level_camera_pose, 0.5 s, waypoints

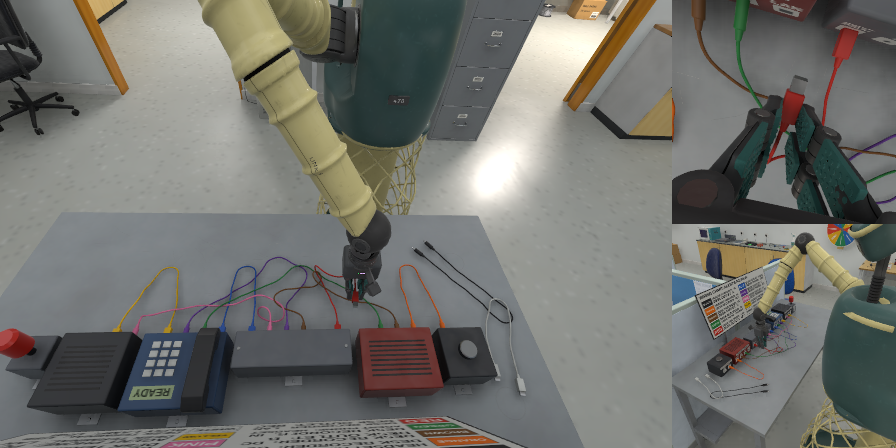R 90 679 363, 0 100 1, -100 0 0, 15. Base. Camera 1593, 5 77 64, 100 -6 0
R522670341500600501400500500015 B500500500

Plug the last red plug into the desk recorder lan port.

R529682330500600500400500496000
